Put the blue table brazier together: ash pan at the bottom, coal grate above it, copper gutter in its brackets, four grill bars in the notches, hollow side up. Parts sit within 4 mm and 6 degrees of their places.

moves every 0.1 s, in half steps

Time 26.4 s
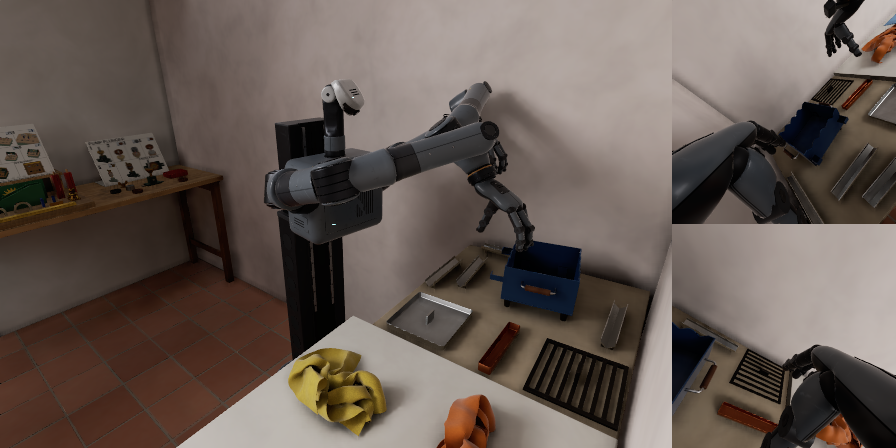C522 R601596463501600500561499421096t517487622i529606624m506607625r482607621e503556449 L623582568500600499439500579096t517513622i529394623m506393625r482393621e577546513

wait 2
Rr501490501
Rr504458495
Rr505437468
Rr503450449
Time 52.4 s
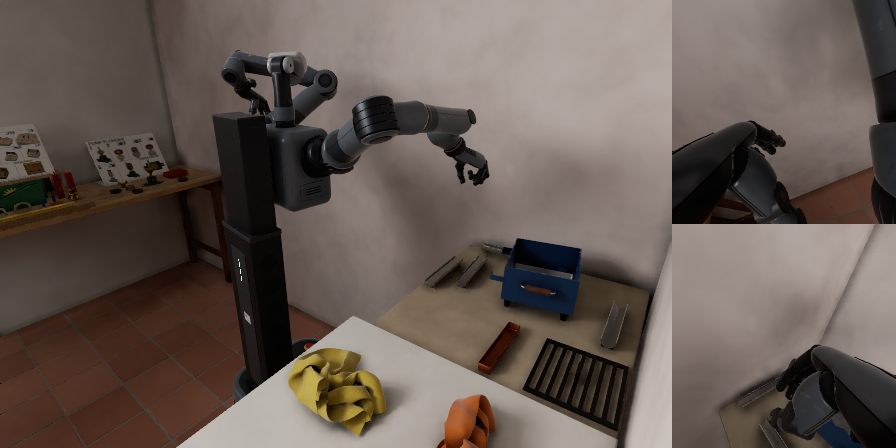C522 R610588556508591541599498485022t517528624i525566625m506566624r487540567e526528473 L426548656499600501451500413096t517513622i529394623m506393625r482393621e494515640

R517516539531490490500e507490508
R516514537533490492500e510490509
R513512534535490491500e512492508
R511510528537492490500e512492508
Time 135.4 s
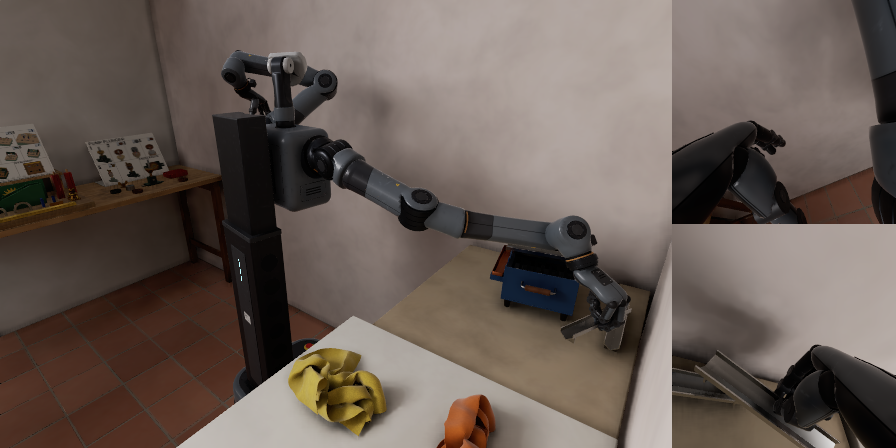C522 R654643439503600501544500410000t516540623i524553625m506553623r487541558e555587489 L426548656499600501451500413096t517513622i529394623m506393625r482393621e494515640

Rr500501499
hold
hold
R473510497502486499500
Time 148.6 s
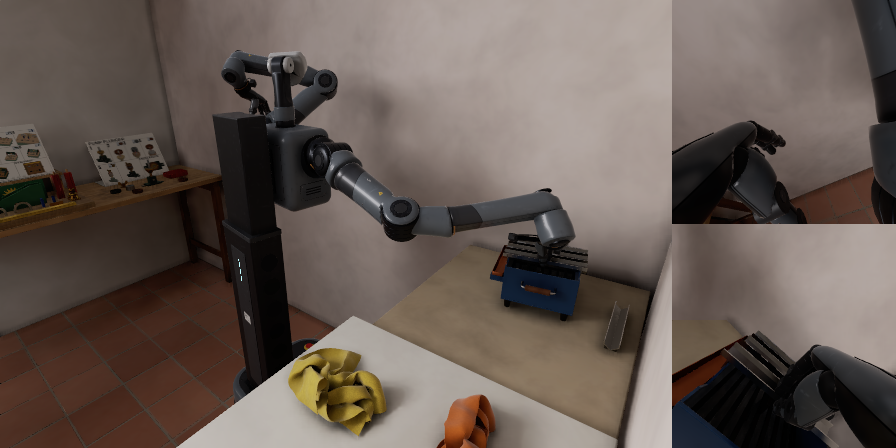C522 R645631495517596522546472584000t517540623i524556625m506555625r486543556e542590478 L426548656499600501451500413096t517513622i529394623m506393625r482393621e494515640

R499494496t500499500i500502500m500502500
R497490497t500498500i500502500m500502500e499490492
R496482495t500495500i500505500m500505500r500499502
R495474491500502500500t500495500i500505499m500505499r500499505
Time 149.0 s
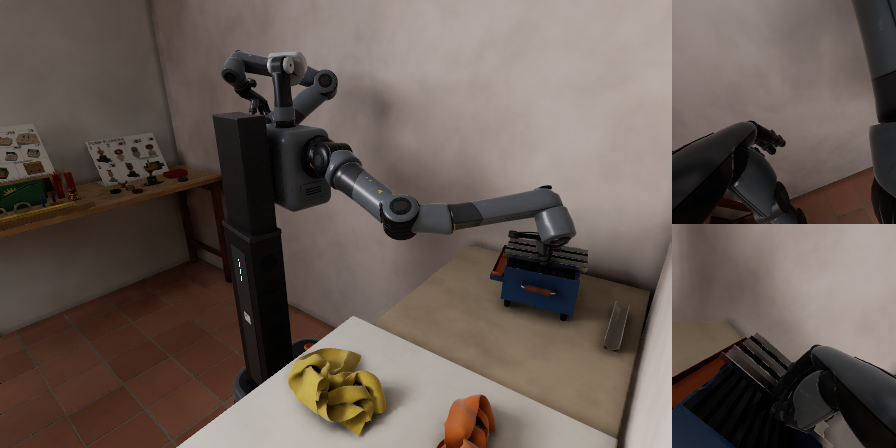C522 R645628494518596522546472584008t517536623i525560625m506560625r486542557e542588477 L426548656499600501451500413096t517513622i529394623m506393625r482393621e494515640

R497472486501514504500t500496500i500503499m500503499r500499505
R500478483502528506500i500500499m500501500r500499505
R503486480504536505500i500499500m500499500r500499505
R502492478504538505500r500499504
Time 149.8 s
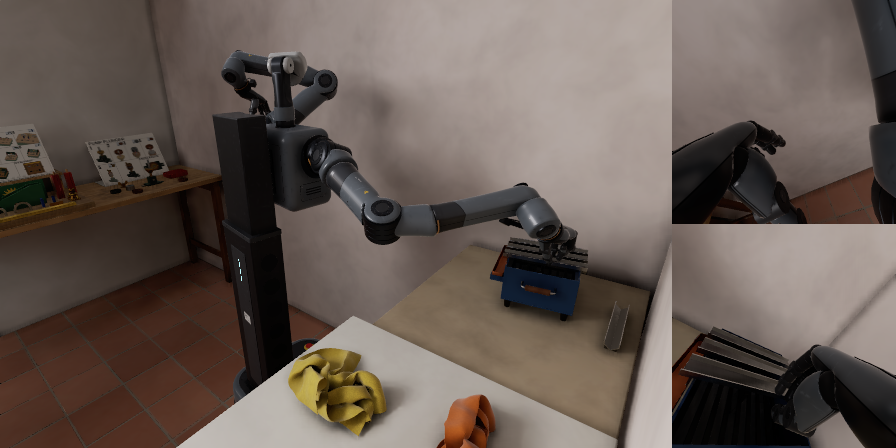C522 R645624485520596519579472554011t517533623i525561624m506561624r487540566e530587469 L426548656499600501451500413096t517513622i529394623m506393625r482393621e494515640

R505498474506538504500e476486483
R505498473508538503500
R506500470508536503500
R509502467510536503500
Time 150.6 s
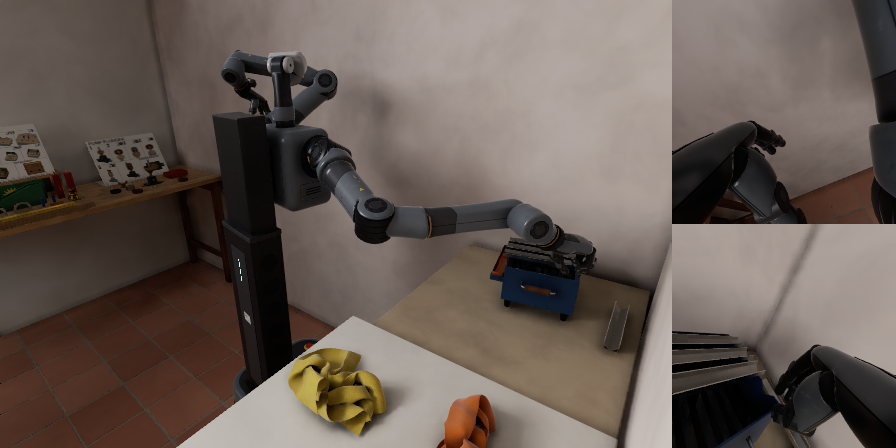C522 R650625470526595519596473501011t517533623i525561624m506561624r487540566e525585466 L426548656499600501451500413096t517513622i529394623m506393625r482393621e494515640

R528524451513536499500
R532532449512536498500
R534542449510536498500
R535550450509536496500
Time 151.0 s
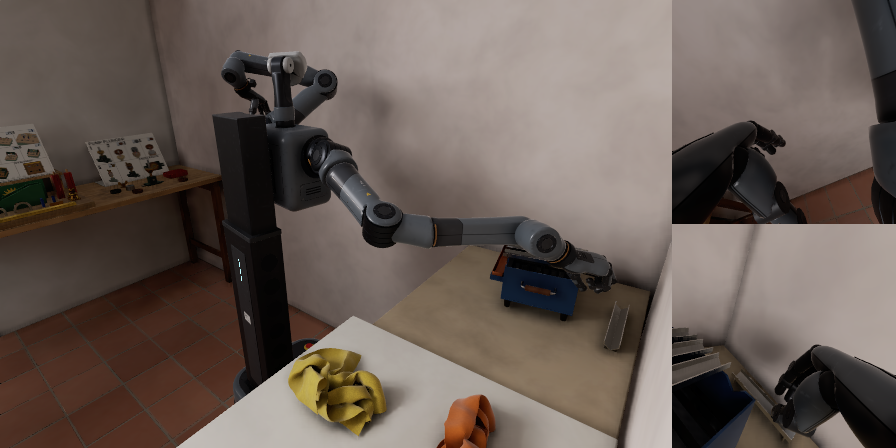C522 R657632458533592520592474470011t517533623i525561624m506561624r487540566e530589470 L426548656500600501451500413096t517513622i529394623m506393625r482393621e494515640

R532558454509538496500
R529566457509538496500
R524566463507534495500
R516562470505530496500
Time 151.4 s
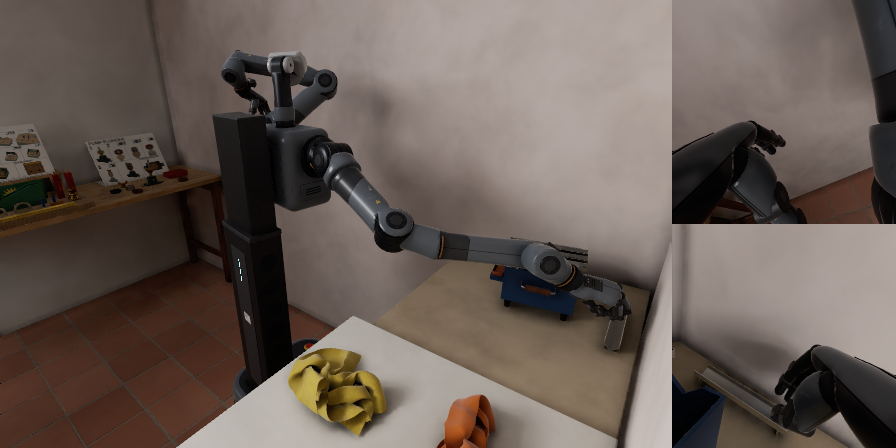C522 R663645449540590516580474446011t517533623i525561624m506561624r487540566e538598480 L426548656499600501451500413096t517513622i529394623m506393625r482393621e494515640

R509540484503518497500
hold
R499502498
hold
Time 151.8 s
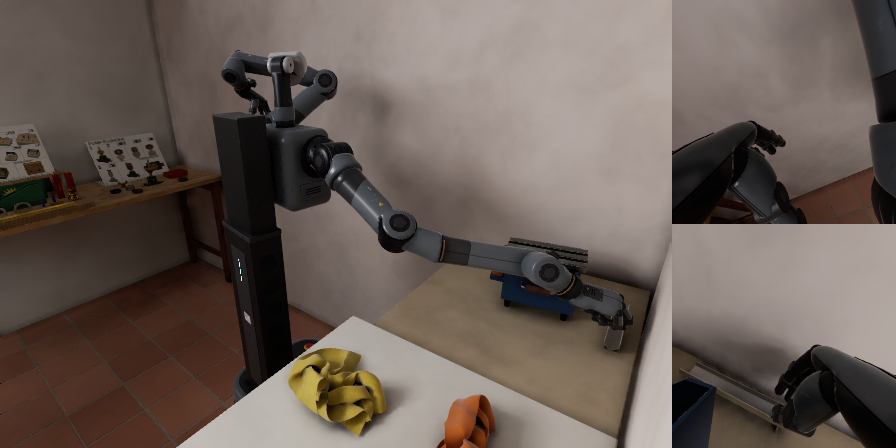C522 R664649447542590515577474442011t517533623i525561624m506561624r487540566e541600484 L426548656499600501451500413096t517513622i529394623m506393625r482393621e494515640

R500502500500502500500
R500512500
R499522496499504503500
R497528497
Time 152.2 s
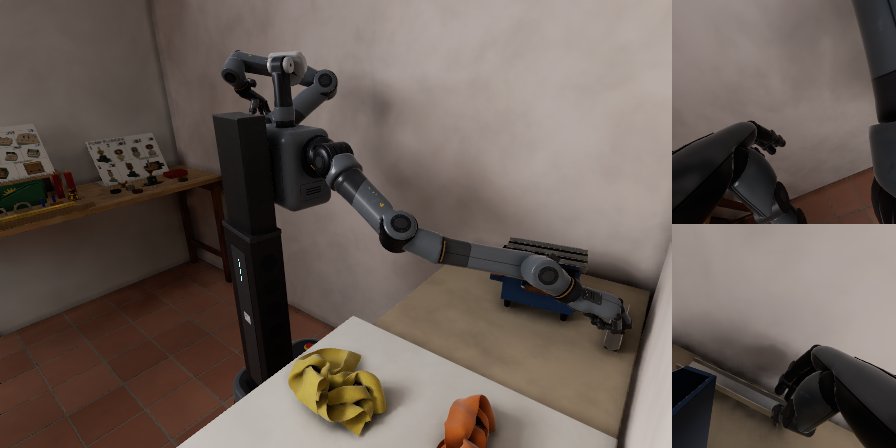C522 R663652447541590514576475440011t517533623i525561624m506561624r487540566e542601485 L426548656499600501451500413096t517513622i529394623m506393625r482393621e494515640

R498528501
R500526500
R500522500
R500518500
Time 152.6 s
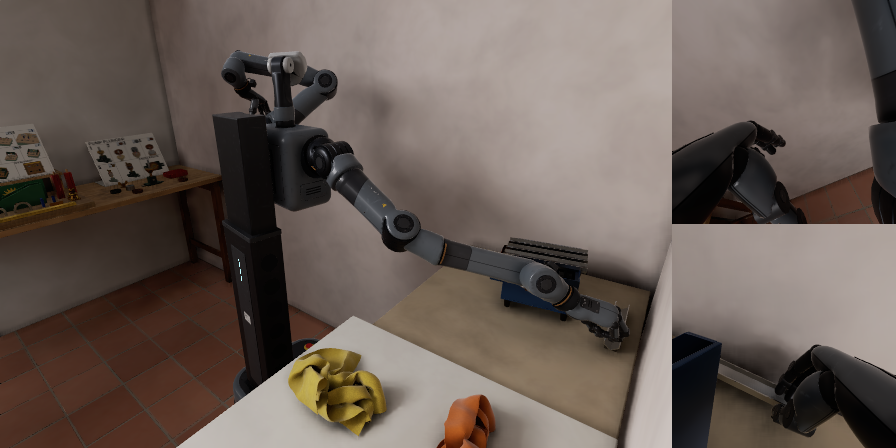C522 R663658447541590514576475440011t517533623i525561624m506561624r487540566e544602488 L426548656499600501451500413096t517513622i529394623m506393625r482393621e494515640

R500512500
hold
hold
hold
R500502500501498497500t500504500i500496500m500496500
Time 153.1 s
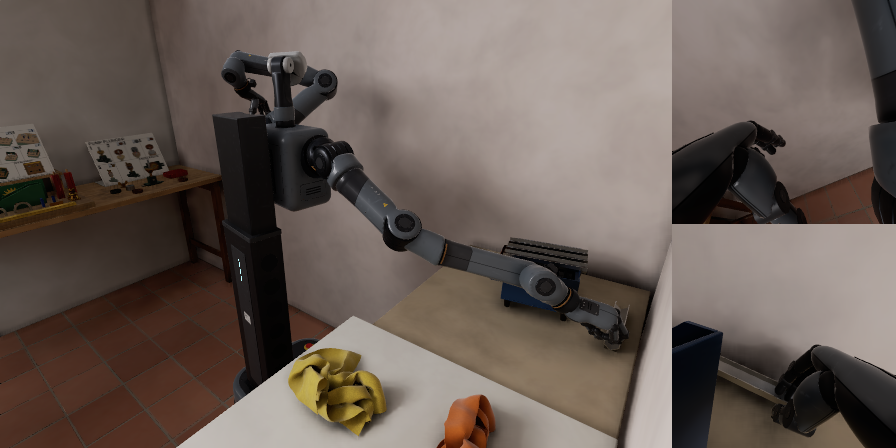C522 R663659447541590514576474440011t517533623i525561624m506561624r487540566e545602489 L426548656499600501451500413096t517513622i529394623m506393625r482393621e494515640

R497502499
R499500498500498500500i500495500m500495500
Rt500503500i500501500m500495500
Rt500503500i500501500m500495500
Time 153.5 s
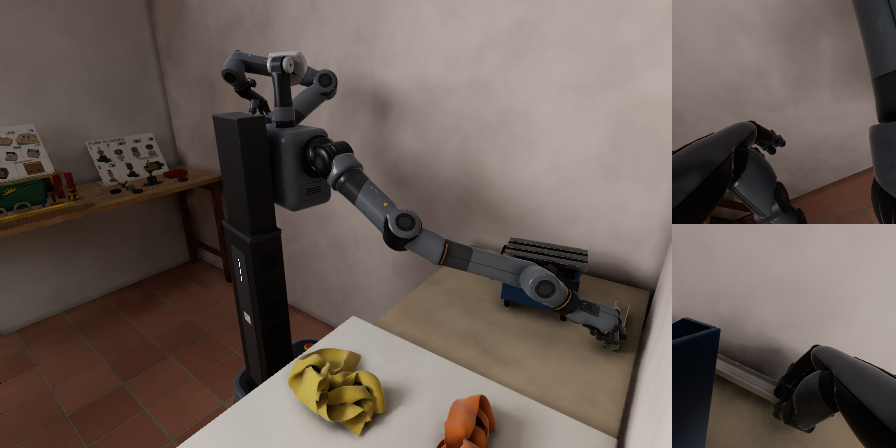C522 R663659447542590515577474441003t517537623i524558625m506555625r487540566e545602489 L426548656499600501451500413096t517513622i529394623m506393625r482393621e494515640

R498500501t500503500m500500501
Rt501500500i500499500m500499499
Rt501505498i500496499m500496498r500500499
hold
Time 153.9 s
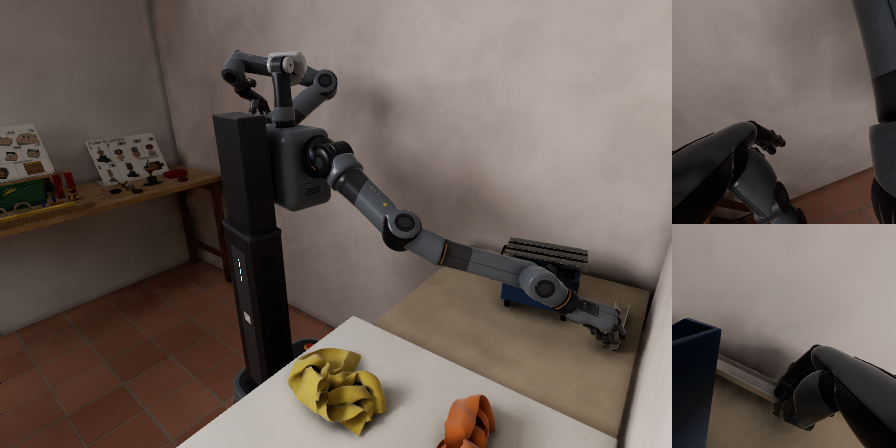C522 R663659447542590515577474441002t517538623i525558625m506555625r487540566e544602488 L426548656499600501451500413096t517513622i529394623m506393625r482393621e494515640

Ri500497499r500500498
R500500500t500506498i500497499m500495498
R499498498r500501498
R493498492t501508498i500497499m500494498
R483498483t501509497i500496499m500494497r500500498
R476500475t501510497r500500499
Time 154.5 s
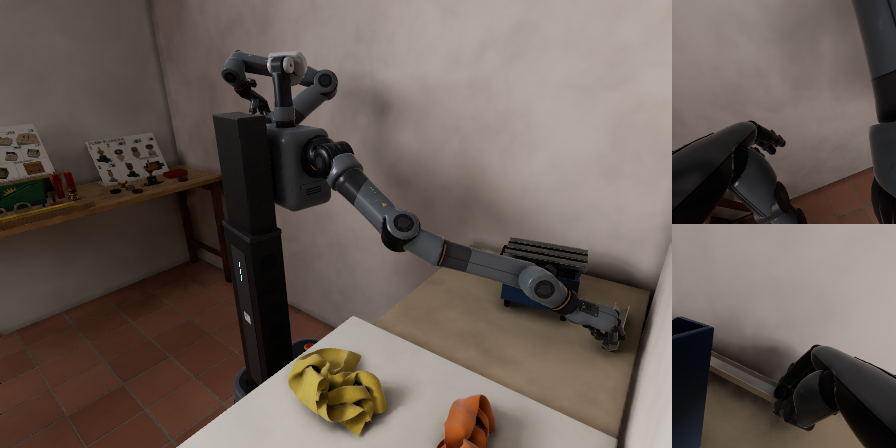C522 R662659445542590515577474441000t517540623i524556624m506554625r487541563e543602487 L426548656499600501451500413096t517513622i529394623m506393625r482393621e494515640

R471500468t501511496i500495498m500493496r500500499
R464500462t501512496i500495498
R458500456t502513495i500494498m500492496r500500499
R448500447
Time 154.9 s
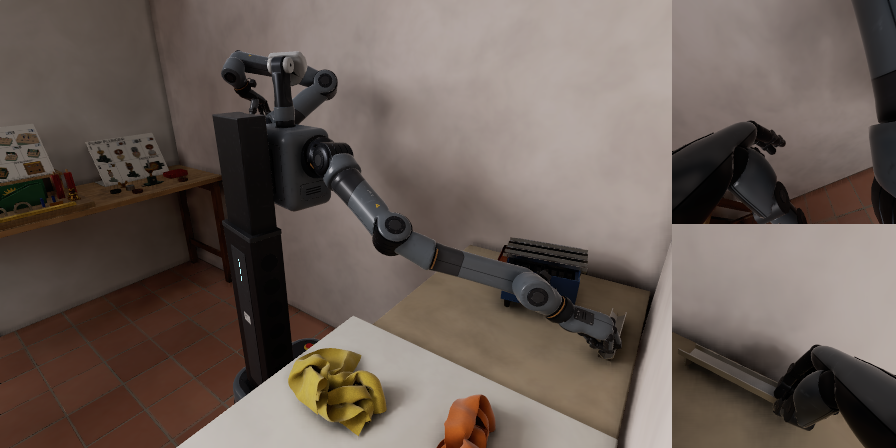C522 R654658438542590515577474441000t517540623i524556624m506554625r487541562e536601481 L426548656499600501451500413096t517513622i529394623m506393625r482393621e494515640

R440500437t502515495i499493498m500491496
R434502433t502515494i499493497r500501499e457470454
R432502429t502517493i499492497m500490495
R440502437
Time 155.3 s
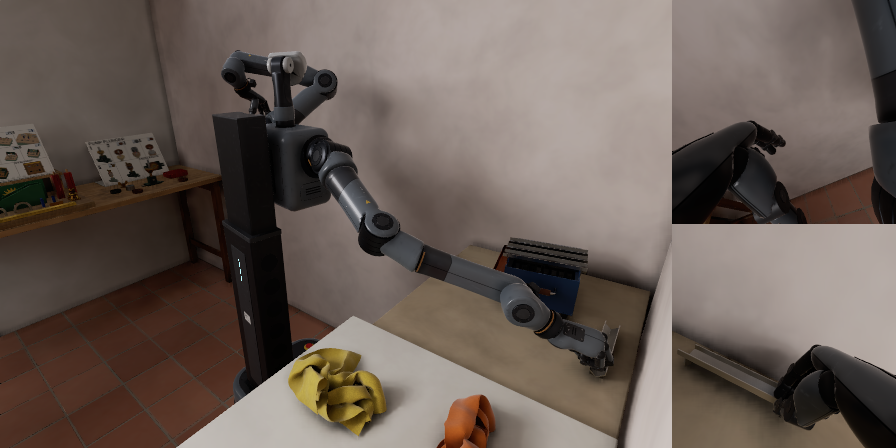C522 R641658424542590515577474441000t517540623i524555624m506554625r487542561e527596472 L426548656499600501451500413096t517513622i529394623m506393625r482393621e494515640

R449502445t502518492m500489494r500500499
R460502457t503519492i499491496
R468502467
R476502477t503521491i499490496m500488493r500500499
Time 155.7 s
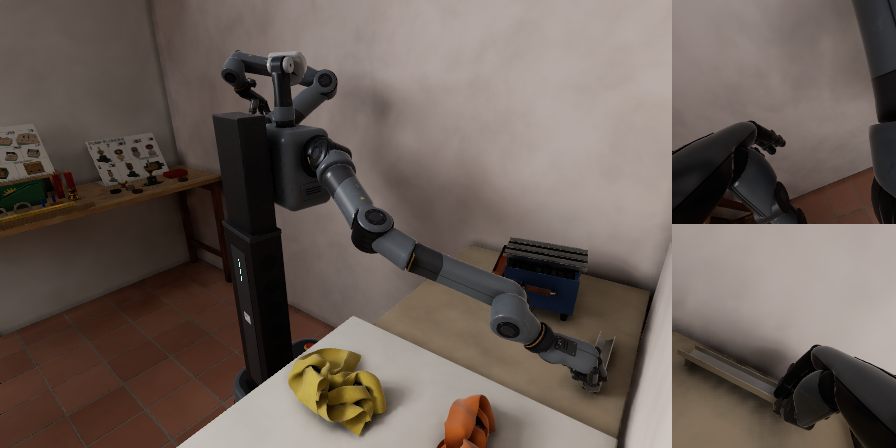C522 R632658414542590515577474441000t517541623i524555624m506554625r487542560e523592468 L426548656499600501451500413096t517513622i529394623m506393625r482393621e494515640

R482502481
R489502489t503522490i499489496m500487493
Rt503523489i499488495r500500499
hold
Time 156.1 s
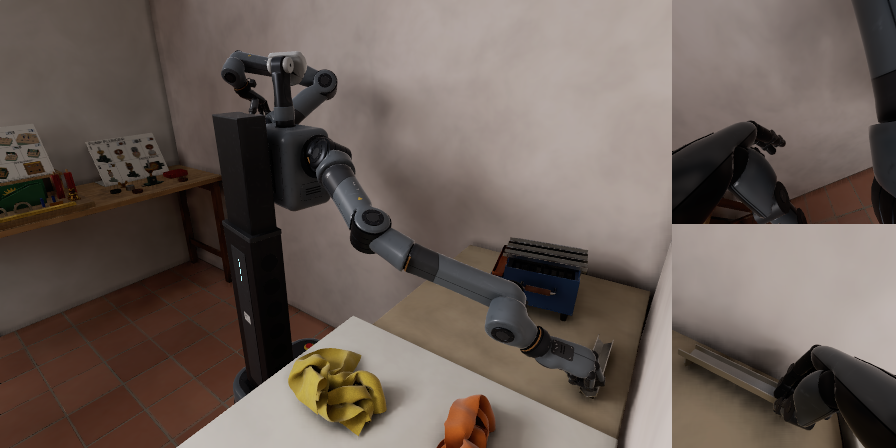C522 R629658412542590515577474441000t517541623i524555624m506554625r487542559e522592468 L426548656499600501451500413096t517513622i529394623m506393625r482393621e494515640

R502502499500502500500t504525488m500486492
hold
Rt504527487i499487494m500485491r500501499
Rt503521491i499490496m500488494
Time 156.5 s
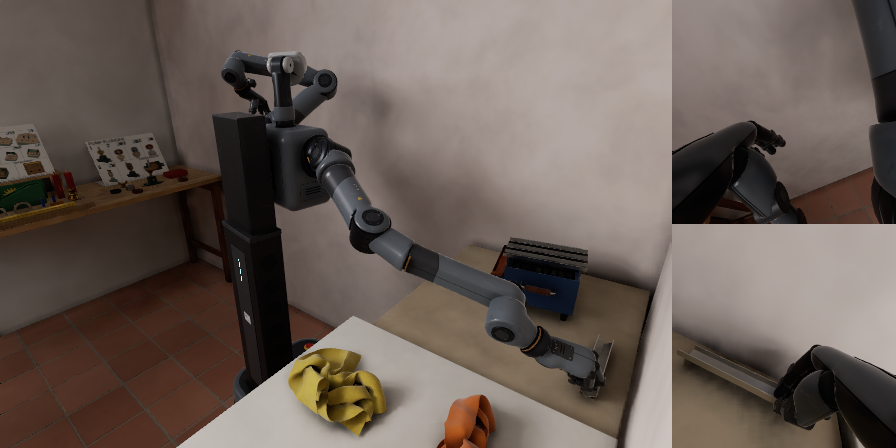C522 R629658412542589515576474441000t517541623i524555624m506554625r487542558e522592468 L426548656499600501451500413096t517513622i529394623m506393625r482393621e494515640

R500504500t501507498i500497499m500496498r500499500
Rt500499500i500501500m500501500r500499501
Rt500499500i500502500m500502500
Rt500499500i500502500m500502500
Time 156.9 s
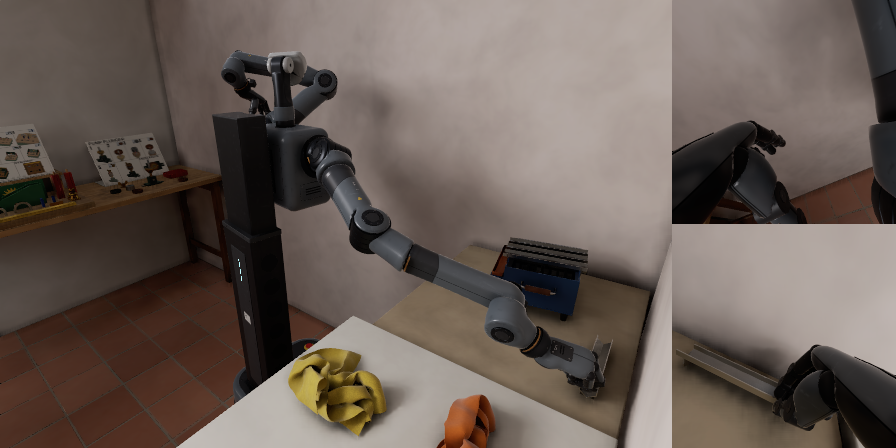C522 R629659412542590515576474441001t517539623i524557624m506555625r487541558e522593468 L426548656499600501451500413096t517513622i529394623m506393625r482393621e494515640

R501500502t500498500i500502500m500502500
R501494502t500496500i500504500m500504500
R499490503t500497499
R497484503t500497500i500502500m500504500r500499503
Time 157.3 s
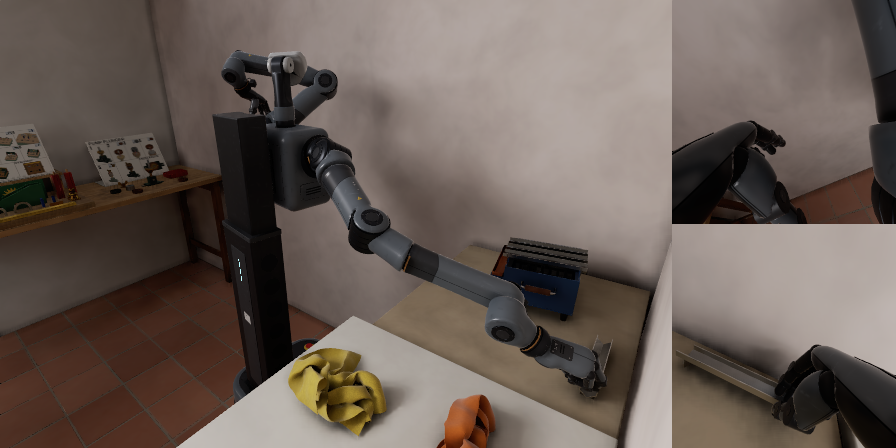C522 R629658412542590515576474441007t517536623i525560624m506559625r487541559e521592467 L426548656499600501451500413096t517513622i529394623m506393625r482393621e494515640

R494478502r500499505
R498472505t500498501r500499506
R506478517495502504500
R518488530489504511500r500500503
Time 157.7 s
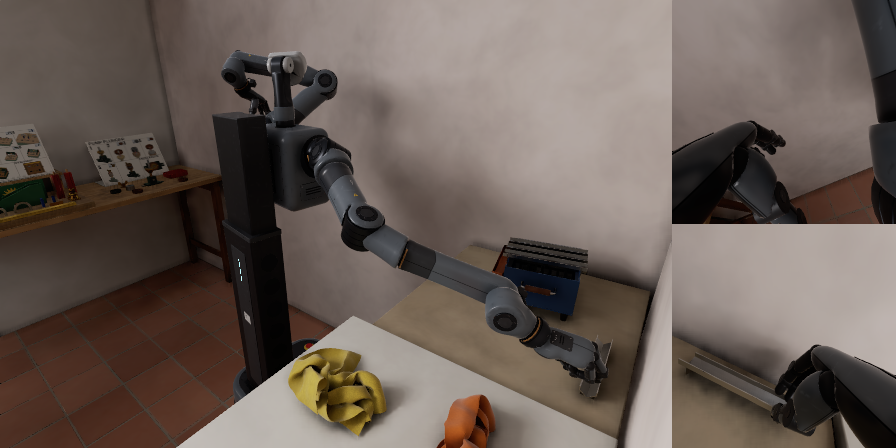C522 R628653413542590514576474441011t517533623i525561624m506561625r487540564e517589465 L426548656499600501451500413096t517513622i529394623m506393625r482393621e494515640

R524494536487504511500t500499500
R528494541485508512500
R536490548478510515500
R540488555473512519500
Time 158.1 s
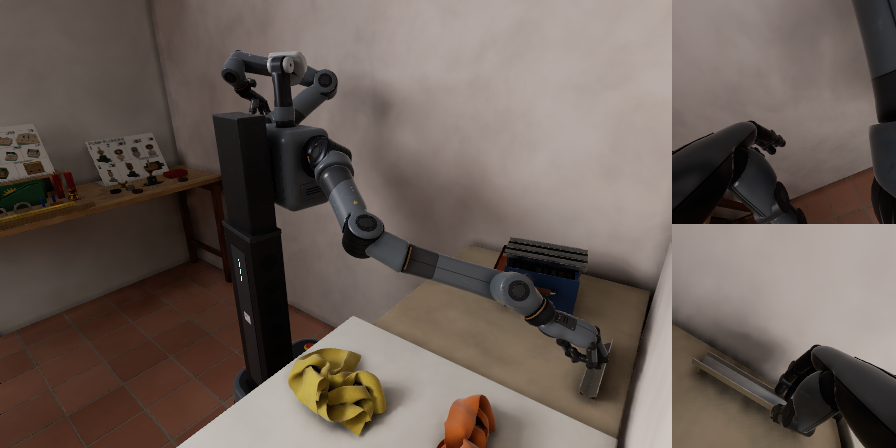C522 R633652420533594502576475439012t517533623i525561624m506561625r487540566e518596469 L426548656499600501451500413096t517513622i529394623m506393625r482393621e494515640

R543486556473512519500e542518525
R536488548479510517500
R518494525488504509500
R505498507
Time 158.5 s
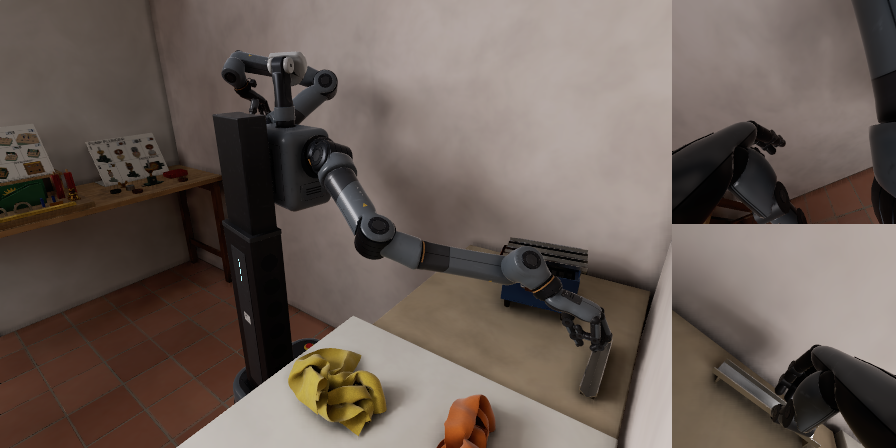C522 R641649430521596484574474438012t517532623i525561624m506561625r487540566e525599473 L426548656499600501451500413096t517513622i529394623m506393625r482393621e494515640

hold
R499500498500500500500
R500500500
hold
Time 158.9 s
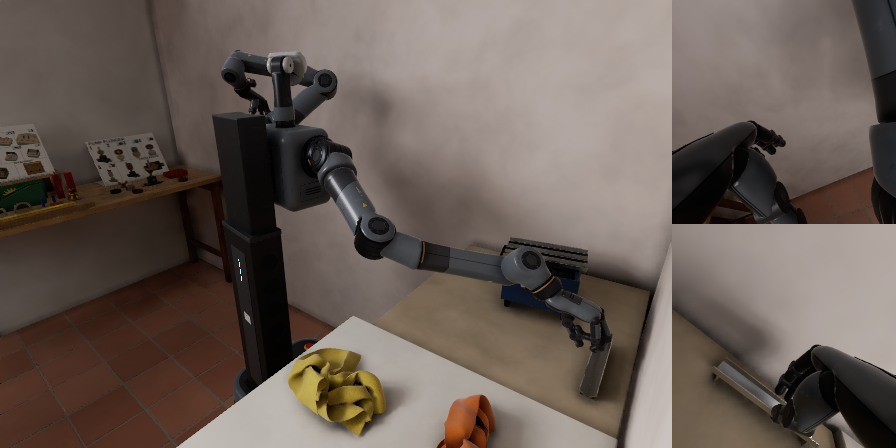C522 R641649430520596483574474438012t517532623i525561624m506561625r487540566e525599473 L426548656499600501451500413096t517513622i529394623m506393625r482393621e494515640

hold
R505514496
R510528492
R508536493501500502500
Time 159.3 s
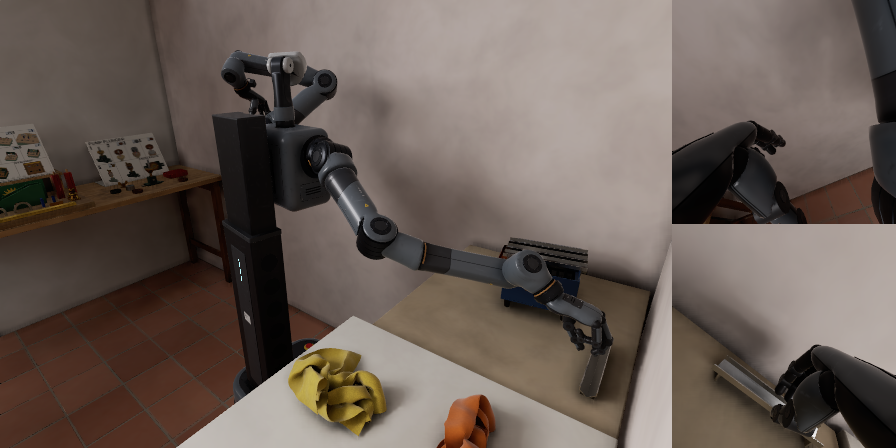C522 R642652429520596483574474438012t517532623i525561624m506561625r487540566e527600475 L426548656500600501451500413096t517513622i529394623m506393625r482393621e494515640

R505536496
R504528499
R500518500
R500508500
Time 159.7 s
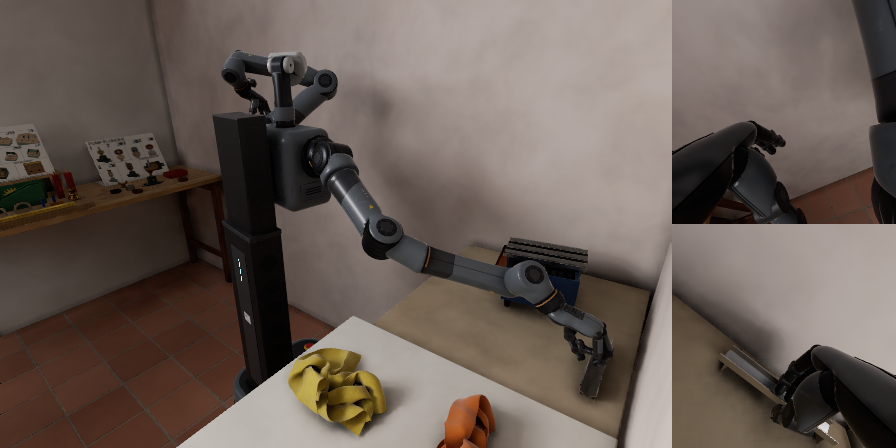C522 R643659429519597483574475438012t517532623i525561624m506561625r487540566e530602478 L426548656499600501451500413096t517513622i529394623m506393625r482393621e494515640

hold
hold
R499502498t500503500i500499500m500497499
R499502498499500498500t500505500i500496500m500494499
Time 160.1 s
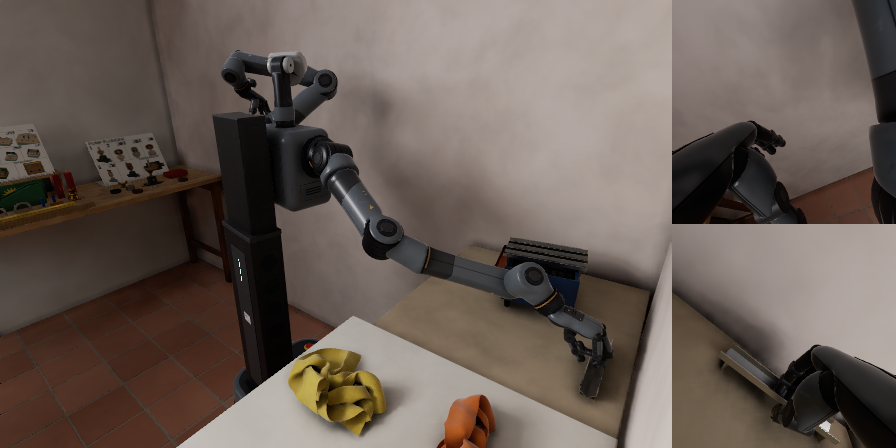C522 R643659429519597483574474438011t517533623i525561624m506561625r487540566e531602478 L426548656499600501451500413096t517513622i529394623m506393625r482393621e494515640

Rm500495500
R498500501t500504500i500496500m500496500
Rt500504500i500496500m500501500
Rt500504500i500496500
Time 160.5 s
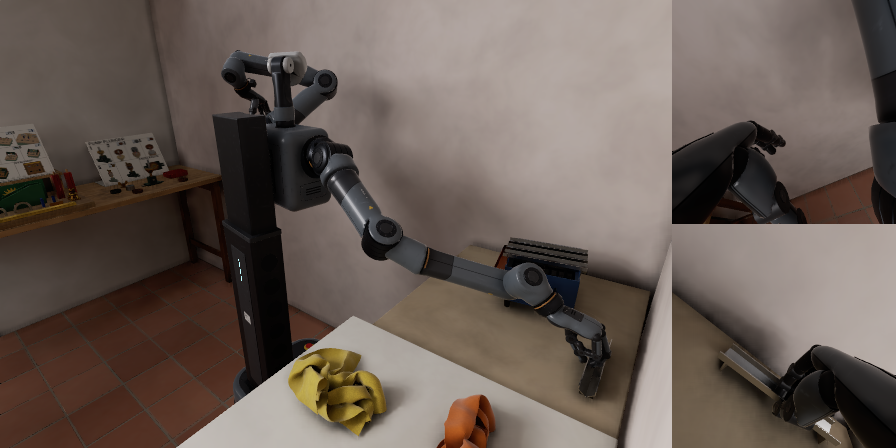C522 R643659429520596483574474438002t517538624i524556625m506557625r487540566e530602478 L426548656499600501451500413096t517513622i529394623m506393625r482393621e494515640

Rt500500499i500500499m500499500
Rt501512495i500494497m500492497r500500499
Rt503524489i499488495m500487494r500500497
Rt505532484i499484493m500484491
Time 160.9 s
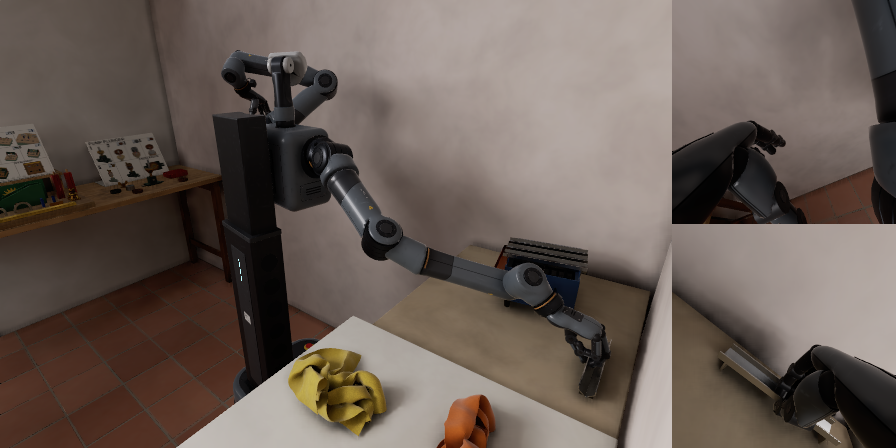C522 R643659429520596483574474438000t517541623i524555624m506556624r487540564e530602478 L426548656499600501451500413096t517513622i529394623m506393625r482393621e494515640

R500496500r500500497
R500492500t505529485r500500497
R498478501i499484493
R497462503r500500497
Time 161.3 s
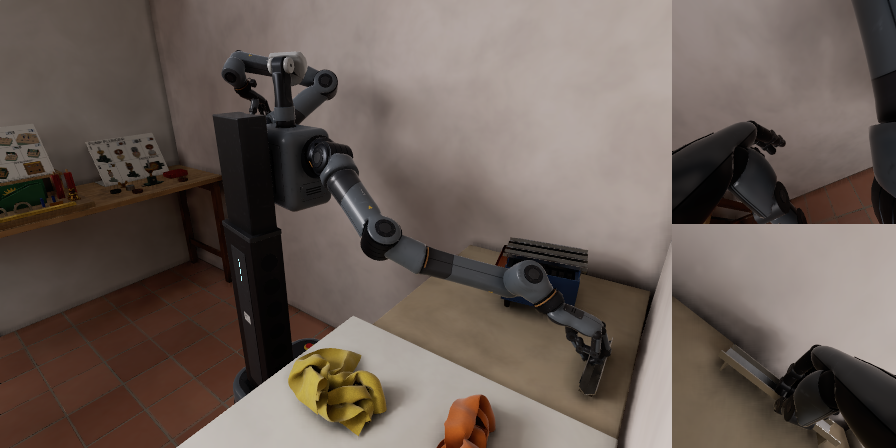C522 R642657429520597483574474438000t517542622i524555624m506555624r487540561e529602477 L426548656499600501451500413096t517513622i529394623m506393625r482393621e494515640

R495450504
R493446505r500501497
R497462503
hold
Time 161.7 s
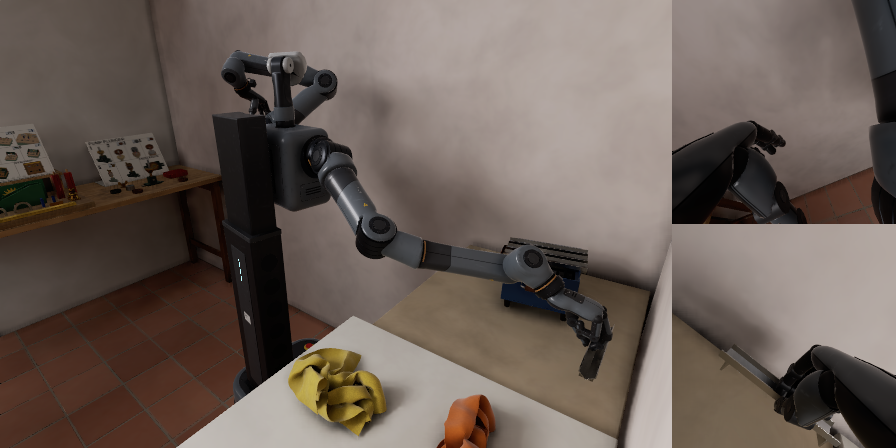C522 R641648429520596483574474438000t517542622i524556624m506555624r487541558e526599473 L426548656499600501451500413096t517513622i529394623m506393625r482393621e494515640

Rm500484491r500501499
hold
hold
hold
R496464512500486500500
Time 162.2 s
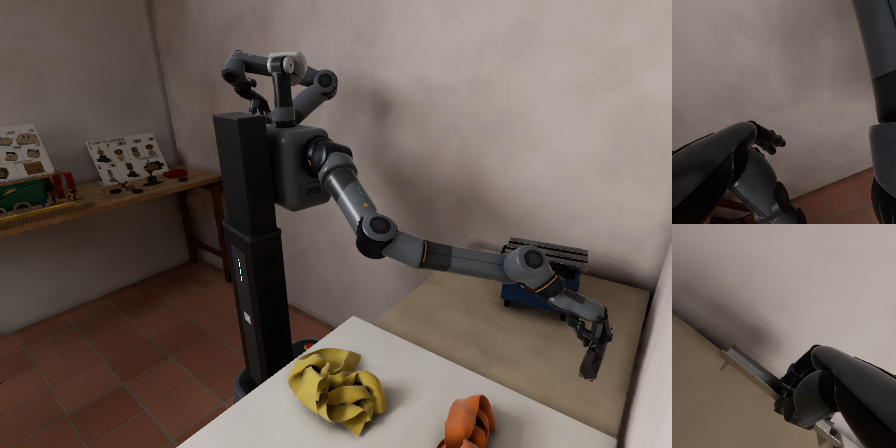C522 R642648429520597483574474438000t517542622i524556624m506555624r487542557e526598473 L426548656499600501451500413096t517513622i529394623m506393625r482393621e494515640

R496432523500472500500
R493422526499466498500e464444456
R493430526499464498500
R492442524502462499500
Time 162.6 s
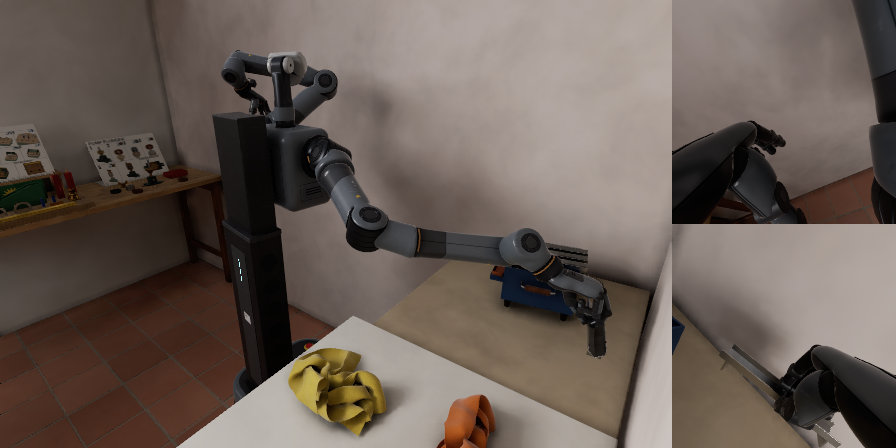C522 R641635434524596488586473457000t517542622i524556624m506555624r487542557e519589465 L426548656499600501451500413096t517513622i529394623m506393625r482393621e494515640

R493452522502462499500
R494458517500462500500
R494462517499462498500
R492466518499464498500e496464489
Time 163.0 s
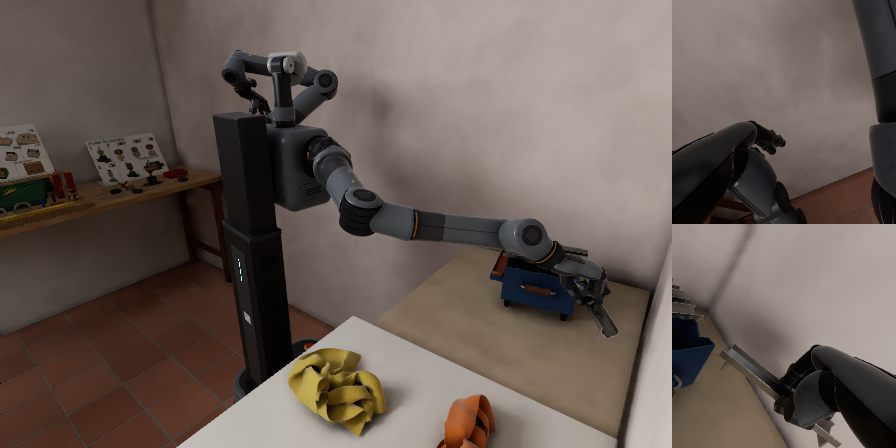C522 R640626439526596495595473482000t517542622i524556624m506555624r487542557e516576460 L426548656499600501451500413096t517513622i529394623m506393625r482393621e494515640

R492470518500464500500e499484496
R494474519500464500500
R494476519500462500500
R495478521500462500500
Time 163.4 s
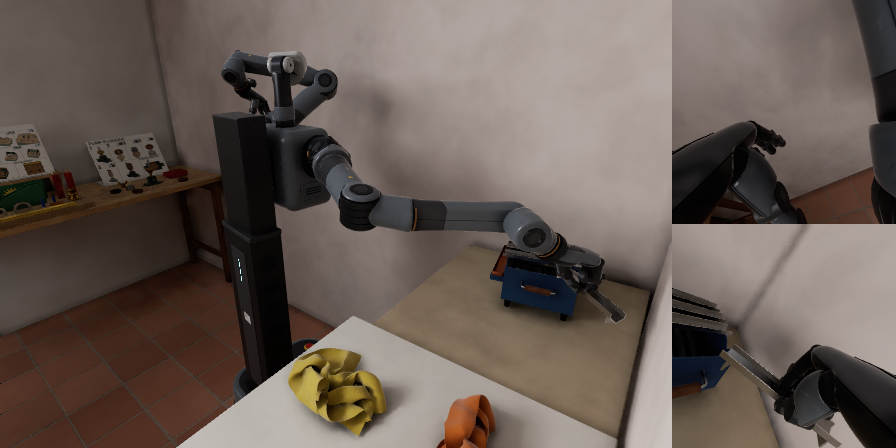C522 R638621443527596502596473508000t517542622i524556624m506555624r487542557e516574460 L426548656499600501451500413096t517513622i529394623m506393625r482393621e494514640

R496478523502464499500
R495478527502464499500
R498480533500462500500
R500482539499462498500
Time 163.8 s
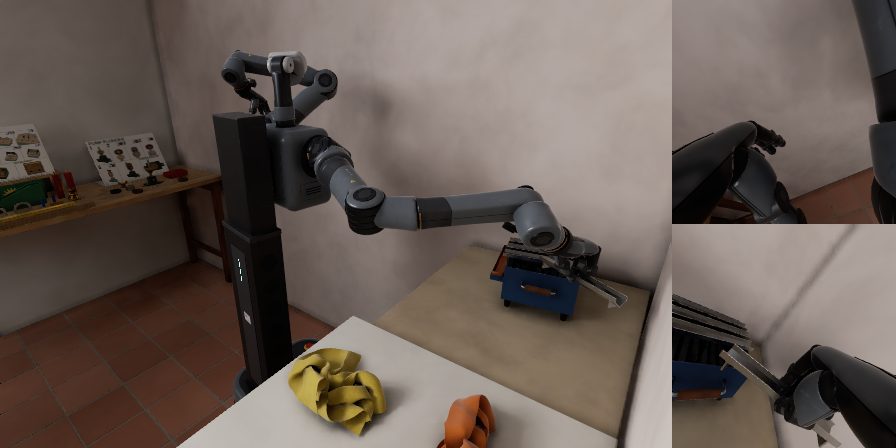C522 R638617450525596510590473534000t517542622i524556624m506555624r487542557e521577462 L426548656499600501451500413096t517513622i529394623m506393625r482393621e494514640

R502482544499464498500t505527486i499482492r500501499
R502484555502464499500
R503488565502462499500e533498513
R505498575500462500500e531496514
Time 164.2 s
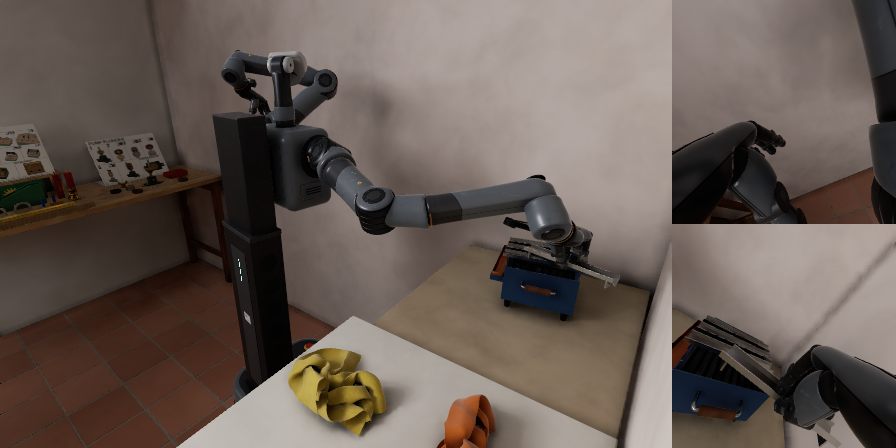C522 R638614461523596518577471557000t517542622i524555624m506555624r486543556e527578465 L426548656499600501451500413096t517513622i529394623m506393625r482393621e494515640

R506506583500464500500e532502516
R505520580502464499500e533510519
R503532570502464499500
R502538555502466499500
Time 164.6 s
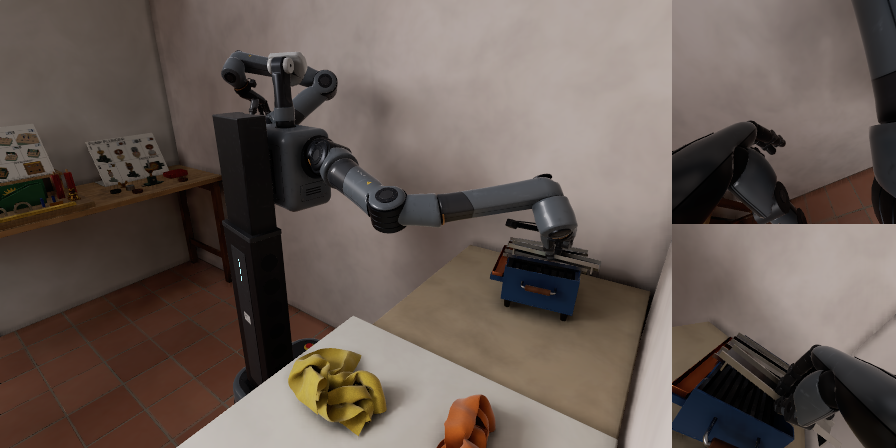C522 R639617476518596523561471574000t517542622i524555624m506555624r486543556e534580469 L426548656499600501451500413096t517513622i529394623m506393625r482393621e494515640

R501536542502470499500
R499524524500482500500
hold
hold
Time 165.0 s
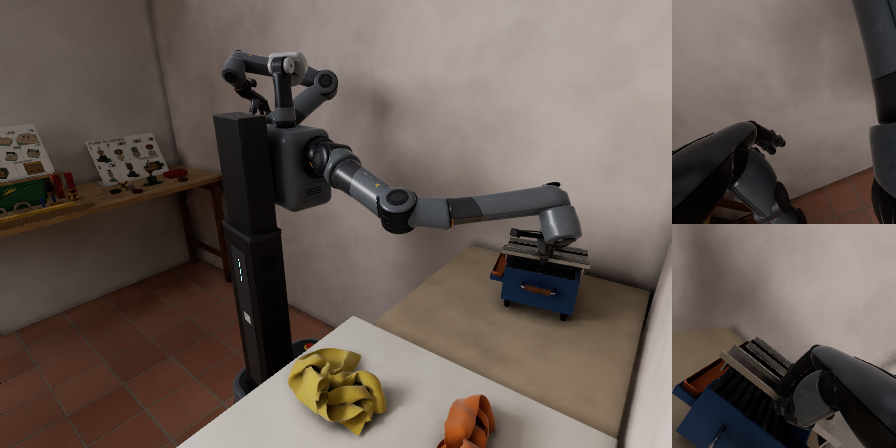C522 R639624484514596526547471583000t517542622i524555624m506555624r486543556e540582473 L426548656499600501451500413096t517513622i529394623m506393625r482393621e494515640

hold
R501504502
R501510504497502499500
R501516502
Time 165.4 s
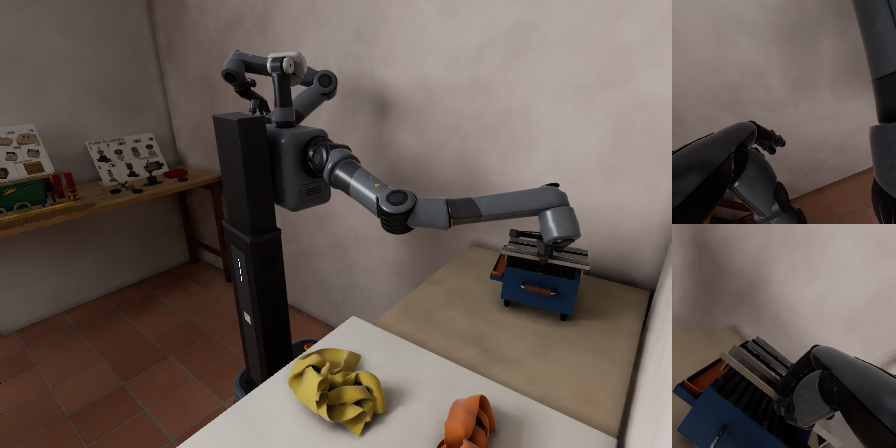C522 R640625484514596525547471583000t517542622i524555624m506555624r486543556e539582473 L426548656499600501451500413096t517513622i529394623m506393625r482393621e494515640

R498518501
R498520501
R498520501
R500516500
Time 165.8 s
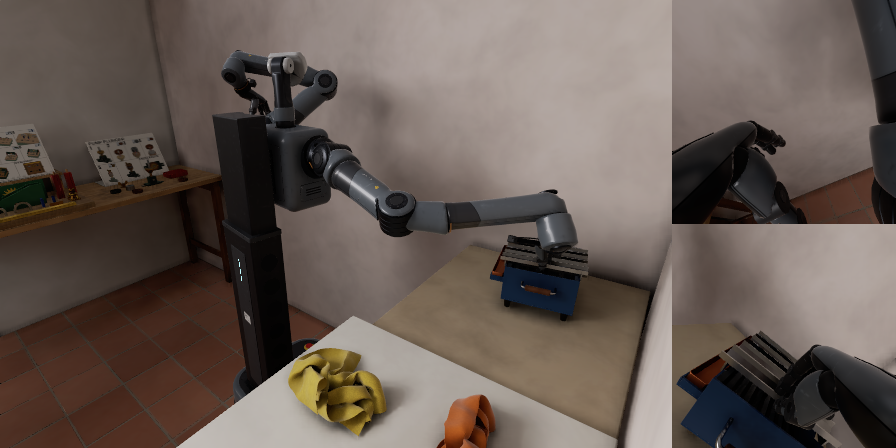C522 R639629484514596525547471583000t517542622i524555624m506555624r486543556e539584473 L426548656499600501451500413096t517513622i529394623m506393625r482393621e494515640

R500510500
R500504500
hold
R498498501
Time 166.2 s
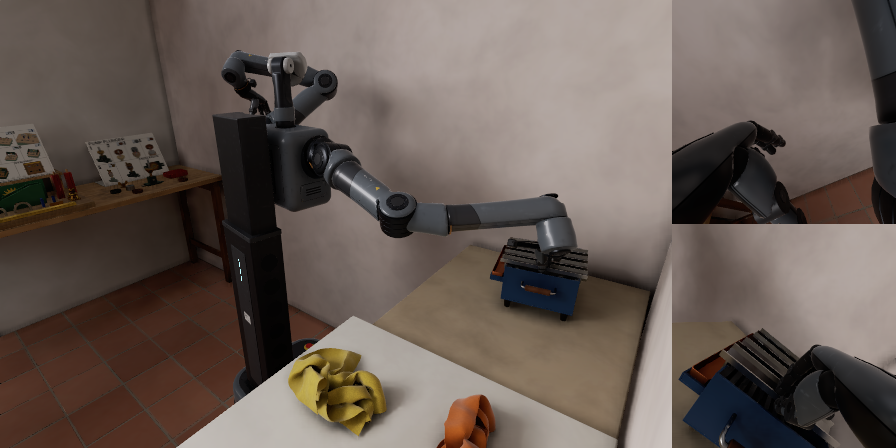C522 R639631484514596525547472583000t517542622i524555624m506555624r486543556e540585474 L426548656499600501451500413096t517513622i529394623m506393625r482393621e494515640

hold
R500500500t504521491i499486494m500488493
R500502500t501507497i500495498m500496498
Rt500499500i500501500m500501500
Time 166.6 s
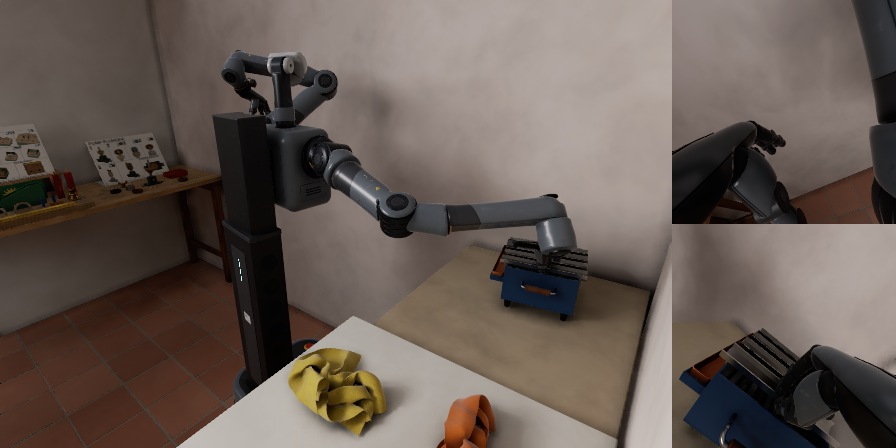C522 R639631484514596525547471583000t517541623i524555624m506555624r486543556e540585474 L426548656499600501451500413096t517513622i529394623m506393625r482393621e494515640

Rt500499500
R497498499t500499500i500502500m500502500
R497496497t500499500i500502500m500502500
R499492496t500498500i500504500m500503500
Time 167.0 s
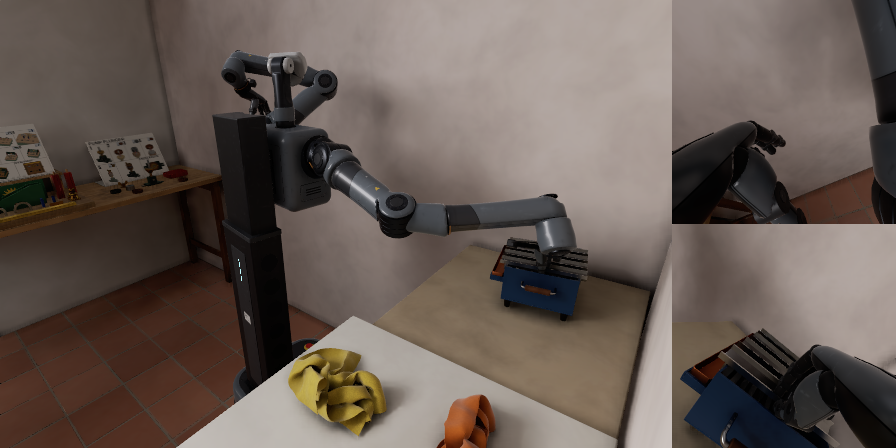C522 R639631484515596525547471583003t517538623i524558624m506558625r486543556e539585474 L426548656499600501451500413096t517513622i529394623m506393625r482393621e494515640

R498482494
R494470496t500498500i500501500r500499501
R482448503500502500500t500497500m500501500r500499505e471480475
R469430510500504500500r500497506e456474463
